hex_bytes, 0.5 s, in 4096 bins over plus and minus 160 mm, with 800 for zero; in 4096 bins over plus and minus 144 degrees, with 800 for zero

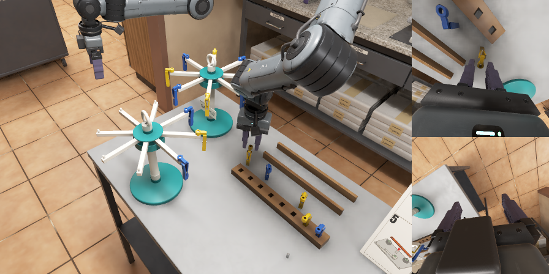R -371 570 962, -9 100 -3, -39 0 92, 94. L 141 719 741, 0 100 0, -96 0 30, 28. Base. Camera 1594, 0 68 73, 100 0 0

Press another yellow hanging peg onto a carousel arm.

8008008008008008000007FF7FB825804806800FFF800800800
